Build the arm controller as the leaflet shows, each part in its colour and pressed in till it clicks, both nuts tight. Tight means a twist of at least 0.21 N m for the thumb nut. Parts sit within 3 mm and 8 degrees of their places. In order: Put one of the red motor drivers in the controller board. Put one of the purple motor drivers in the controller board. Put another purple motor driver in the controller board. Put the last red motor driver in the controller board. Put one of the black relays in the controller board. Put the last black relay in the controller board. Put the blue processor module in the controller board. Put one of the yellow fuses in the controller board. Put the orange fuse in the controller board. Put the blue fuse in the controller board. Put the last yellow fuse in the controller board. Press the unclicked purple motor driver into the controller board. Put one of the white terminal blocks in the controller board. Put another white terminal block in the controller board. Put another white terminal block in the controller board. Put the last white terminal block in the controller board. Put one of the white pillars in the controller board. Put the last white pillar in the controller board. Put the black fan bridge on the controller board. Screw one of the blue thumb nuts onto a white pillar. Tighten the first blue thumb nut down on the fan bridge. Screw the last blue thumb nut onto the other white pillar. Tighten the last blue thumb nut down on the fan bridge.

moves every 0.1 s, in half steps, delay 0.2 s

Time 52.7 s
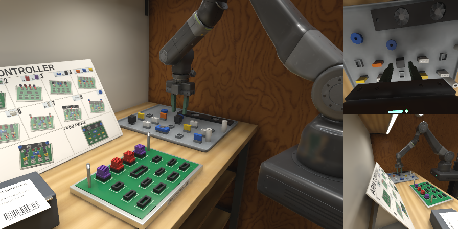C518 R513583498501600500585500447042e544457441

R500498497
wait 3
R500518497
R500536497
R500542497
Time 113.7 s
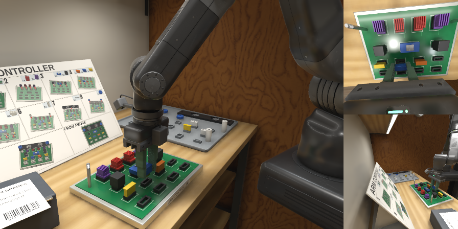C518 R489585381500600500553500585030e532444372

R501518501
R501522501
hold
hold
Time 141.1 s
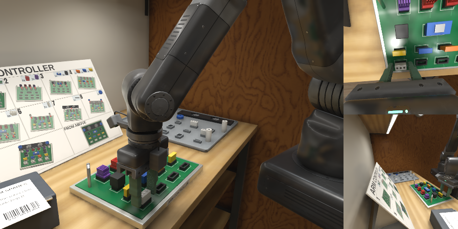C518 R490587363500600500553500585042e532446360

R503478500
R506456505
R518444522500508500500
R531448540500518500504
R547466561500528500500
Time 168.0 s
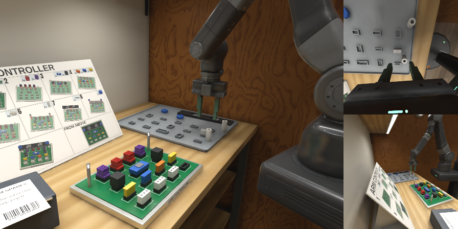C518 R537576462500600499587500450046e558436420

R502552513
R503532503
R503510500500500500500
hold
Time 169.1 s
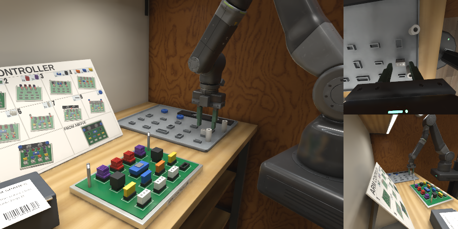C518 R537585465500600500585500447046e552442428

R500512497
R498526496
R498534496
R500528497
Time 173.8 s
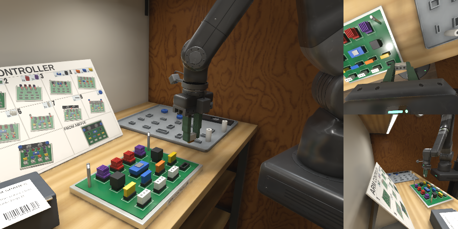C518 R517574409500600501569499573029e551432387

R492534473499478499500
R494542483
R498530493
R501510499
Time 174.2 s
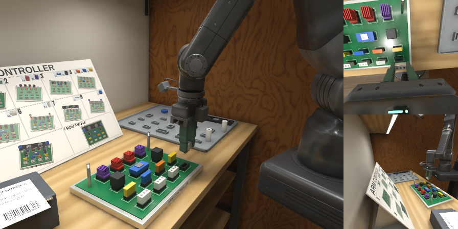C518 R514579402501600500553499585029e544436384

hold
hold
hold
hold
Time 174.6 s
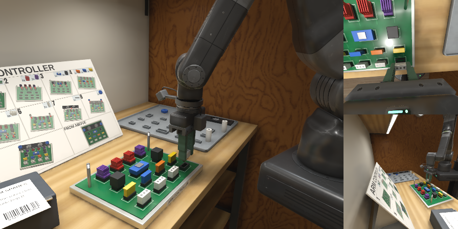C518 R514582401501600500553500585029e542437384

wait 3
R501514501
R501526501
R500526500
R500520500
R503518500
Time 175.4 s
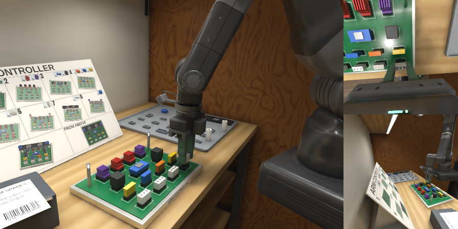C518 R514586401501600500553500585029e538439384

R503522500
R503518500500500500500
hold
R503508500
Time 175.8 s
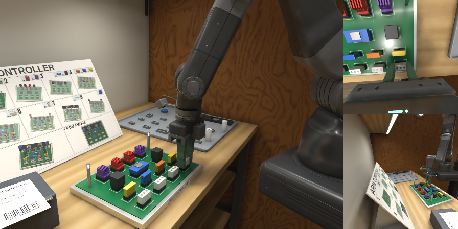C518 R514588401500600500553500585029e536441384

R503504500
R503500500
R503496500
hold
hold
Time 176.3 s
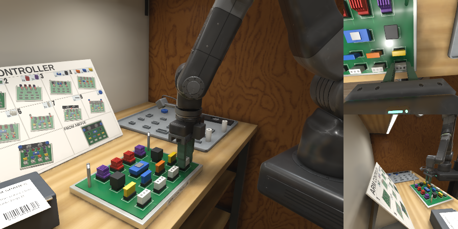C518 R514588401500600500553500585029e536441384

R503496500500500500513
hold
hold
hold
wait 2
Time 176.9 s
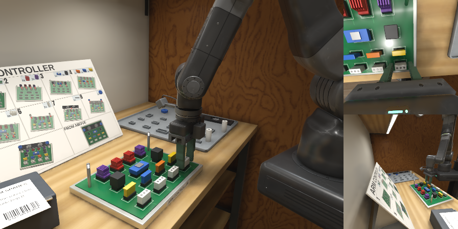C518 R514587401500600500553500585042e537440384

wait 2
R501478501
R504454507500502500500
R518442531500508500500
R530446559500516500494
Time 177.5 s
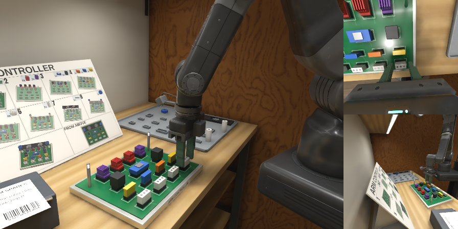C518 R514583401500600500553500585042e541437384

R541466582500524500500
R547488596500526500500
R548500603500528500500
R548500603503528500500
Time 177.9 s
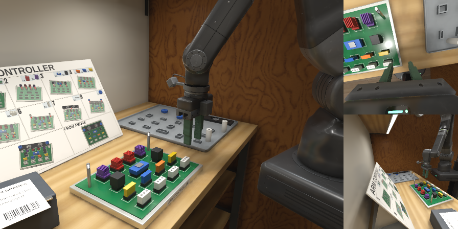C518 R522575417500600499566500575039e552432394

R548500603503528500500
R551500603501530499500
R551500603501530499500
R547504599501526499500
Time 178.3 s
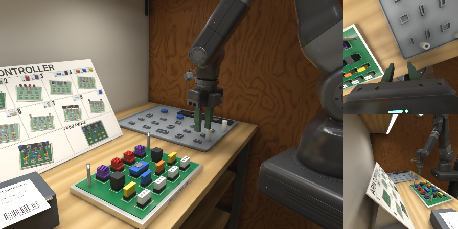C518 R532575439500600499580500560036e555433407

R535518571501518499500
R520532540503512500500
R508524515
hold
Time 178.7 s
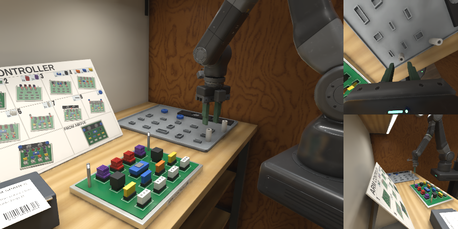C518 R539579454500600500588500548036e556436419

R501500499500500500500
hold
hold
hold
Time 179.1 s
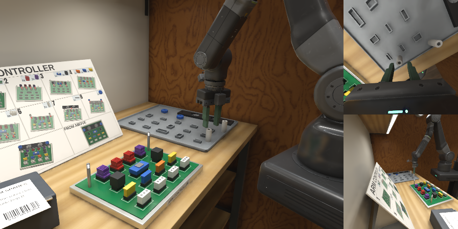C518 R539580455500600500588500547036e555437420

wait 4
R500518497
R497536497
R496542499
R496536499
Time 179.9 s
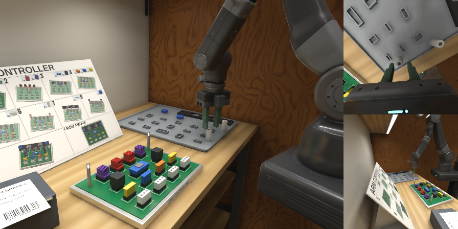C518 R539584455500600500588500547036e552439422

R500522497
hold
hold
R501498499500500500464
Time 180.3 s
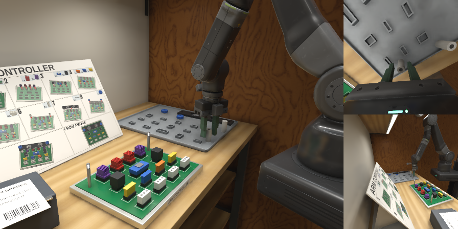C518 R538589455500600500588500547036e548443425

hold
hold
hold
hold
hold
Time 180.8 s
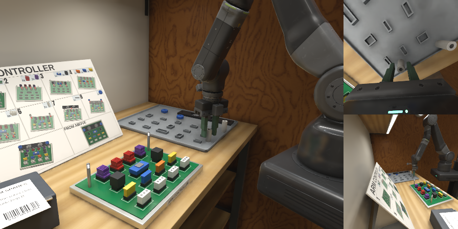C518 R538589455500600500588500547019e548443425

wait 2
R501486499
R501470499
R497452492
R488440481
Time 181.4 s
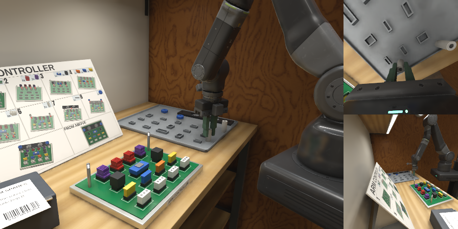C518 R538587455500600500588500547019e550441423

R466446454500504500500
R448460426500510500500
R438474411500512500500
R435482408499510501500
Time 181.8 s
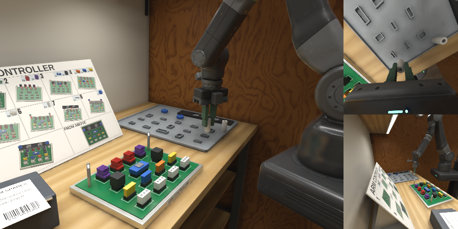C518 R533576448500600500589500545019e555434411

R434486407499510501500
R432486409499510501500
R430486411499510501500
R427486414499510501500
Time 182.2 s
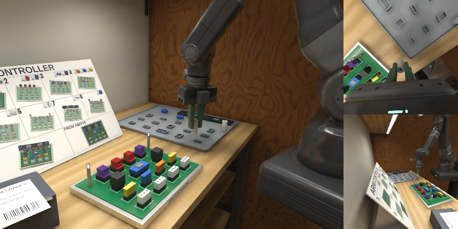C518 R519572429500600501593499538019e552432397

R423486416497510500500
R418486420497510500500
R416488426499510501500
R414488427499510501500
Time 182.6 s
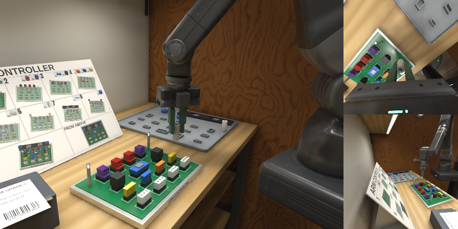C518 R503569410500600500595499531019e548433387

R412486430499510501500
R409486433499510501500
R409486436499510501500
R409486436500510500500
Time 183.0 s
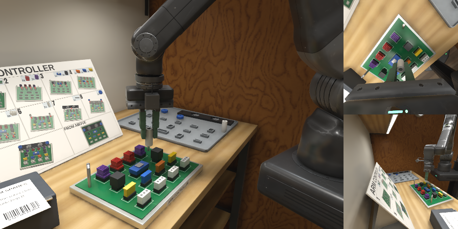C518 R484567395500600500597500523019e541438380

R409486436500508500500
R413490440499508501500
R437506457499506501500
R462520473499504501500
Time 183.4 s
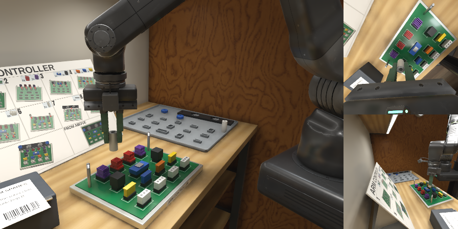C518 R464564381501600501599499517019e532444373

R486518489
R497506497
hold
hold
